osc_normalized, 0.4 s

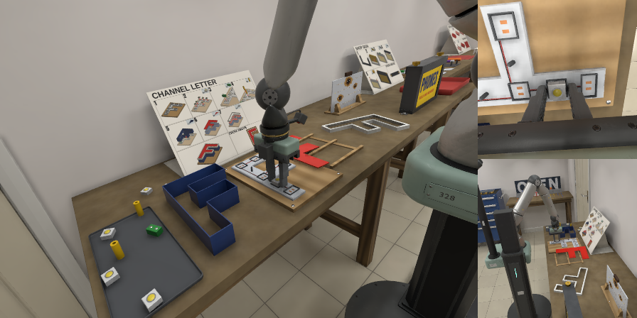R 234 -340 816, 0 0 -100, 0 100 0, 31. Camera 608 34 1148, -51 -73 -44, -78 62 -12

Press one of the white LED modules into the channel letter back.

[-0.012, -0.003, 0.006, 0.000, 0.000, 0.000, 0.43]
